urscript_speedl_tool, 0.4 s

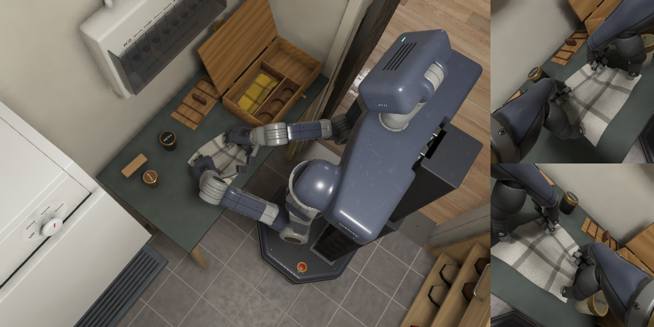R 14 1250 540, -3 100 -4, -87 -1 50, 57, tips 15 11 124, 20 81 125, 4 84 125, -12 78 122, -27 80 109. L -74 1247 450, 12 99 8, 47 2 -88, 70, tips 15 -4 124, 21 -89 126, 4 -89 125, -13 -90 121, -27 -90 109. Base. Camera 2120, 3 93 36, 100 -3 0

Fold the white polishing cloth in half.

speedl(in_tool([0.001, 0.002, -0.036, 0.00, 0.00, 0.00]), a=5) # right
rq_move(70) # right
set_thumb([0.000, -0.019, 0.000]) # right
set_index([0.002, 0.021, 0.000]) # right
set_middle([0.000, 0.011, 0.001]) # right
set_ring([0.000, 0.027, 0.000]) # right
set_little([-0.001, 0.023, 0.000]) # right
speedl(in_tool([0.006, 0.000, -0.034, 0.00, 0.00, 0.00]), a=5) # left
rq_move(70) # left
set_thumb([0.000, 0.000, 0.000]) # left
set_index([0.000, 0.000, 0.000]) # left
set_middle([0.000, 0.000, 0.000]) # left
set_ring([0.000, 0.000, 0.000]) # left
set_little([0.001, -0.002, -0.003]) # left
set_base([0.000, 0.000, 0.000])
